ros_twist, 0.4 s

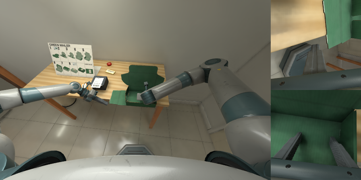R 543 -81 839, 54 -5 -84, -8 -100 0, 79. L 504 247 805, -5 -67 -74, -6 -74 67, 0. Base. Head 0 52. Camera 128 2 1473, 61 0 -79, 0 -100 0

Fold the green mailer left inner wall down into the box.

right_twist: {linear: {x: 0.000, y: 0.000, z: 0.000}, angular: {x: 0.00, y: 0.00, z: 0.00}}
right_gripper: {position: 0.080}
left_twist: {linear: {x: -0.008, y: -0.063, z: -0.015}, angular: {x: 0.00, y: 0.00, z: 0.00}}
left_gripper: {position: 0.000}
cmd_vel: {linear: {x: 0.000, y: 0.000}, angular: {z: 0.000}}
head: {pan: 0.00, tilt: 0.00}
